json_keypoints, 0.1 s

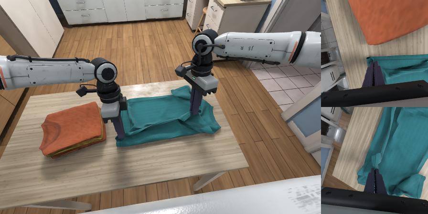R 456 -188 877, -24 1 -97, 93 28 -22, 3. L 411 104 839, -30 0 -96, 96 0 -30, 3. Base. Head -8 54. Camera 142 -10 1361, 58 -8 -81, -14 -99 0
{"right": {"points": [483.9, -190.0, 993.9, 444.7, -191.7, 879.9, 466.4, -185.3, 874.7]}, "left": {"points": [446.8, 104.3, 954.1, 422.1, 104.5, 836.1, 400.4, 104.5, 842.8]}, "base": [0.0, 0.0, 0.000], "head": [-0.138, 0.941]}

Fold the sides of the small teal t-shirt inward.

{"right": {"points": [464.4, -192.7, 1010.0, 430.3, -192.4, 894.5, 450.6, -187.8, 890.4]}, "left": {"points": [432.5, 104.9, 961.3, 413.9, 105.2, 842.4, 394.4, 105.2, 847.1]}, "base": [-0.2, 0.0, 0.000]}
